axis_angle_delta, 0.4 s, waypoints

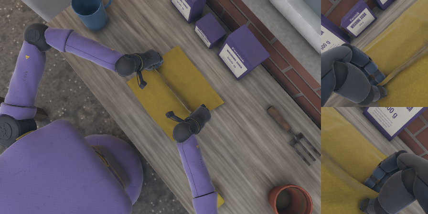R 644 -92 16, 1 0 -100, 100 0 1, 17, tips 17 15 105, 26 47 106, 7 47 106. L 640 169 17, 3 0 -100, -100 0 -3, 3, tips 17 -25 106, 26 -43 107, 7 -43 107. Camera 472 -88 1041, 8 11 -99, 77 -64 -1

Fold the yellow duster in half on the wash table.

right position: 0.0 0.0 -0.2; rotation: 0.32 -0.76 0.57 0.2; gripper: 0.9; thumb: 0.0 0.3 0.0; index: 0.0 -0.7 0.0; middle: 0.0 -0.6 -0.1
left position: 0.0 0.1 -0.2; rotation: -0.19 -0.96 0.21 0.6; gripper: 0.0; thumb: 0.0 -1.0 -0.1; index: 0.0 0.4 -0.1; middle: 0.0 0.2 0.0
